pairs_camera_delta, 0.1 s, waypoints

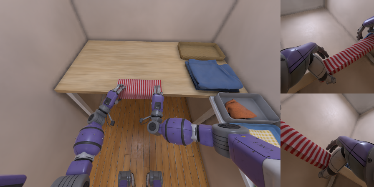R 101 2 648, 15 -42 90, 8 -90 -43, 77, tips 15 2 124, 24 94 126, 6 93 125, -10 41 66. L -118 -4 651, 42 -34 84, -23 85 47, 72, tips 15 -4 125, 24 -89 126, 7 -92 125, -10 -40 65. Base. Head 0 54. Camera 1314, 0 -58 -81

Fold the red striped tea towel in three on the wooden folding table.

R: position x=+0 y=-2 z=+1 rotation rx=+5.0 ry=+0.5 rz=-1.0 grip=-5 thumb thumb_x=+0 thumb_y=+1 thumb_z=+0 index index_x=+0 index_y=-2 index_z=+0 middle middle_x=+0 middle_y=-1 middle_z=+0 ring ring_x=+0 ring_y=+0 ring_z=+1 | L: position x=+0 y=-3 z=+2 rotation rx=+4.0 ry=+1.3 rz=-1.6 grip=+4 thumb thumb_x=-1 thumb_y=+3 thumb_z=-1 index index_x=-1 index_y=-3 index_z=-1 middle middle_x=+0 middle_y=+0 middle_z=+0 ring ring_x=+0 ring_y=-1 ring_z=+1 | base forward=+0 left=+0 turn_left=+0.0 | head pan=+0.0 tilt=-1.0
